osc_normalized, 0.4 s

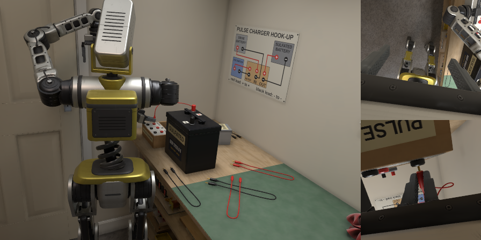R 544 -233 114, 33 -89 -32, 94 35 0, 11. L 397 72 484, 0 0 -100, 0 -100 0, 110. Base. Camera -1110 -7 754, 91 -22 -35, -20 -98 7

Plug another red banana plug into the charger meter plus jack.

[-0.003, -0.001, -0.089, 0.000, 0.000, 0.000, 0.99, 0.000, 0.000, 0.000, 0.000, 0.000, 0.000, -1.00, 0.000, 0.000, 0.000]
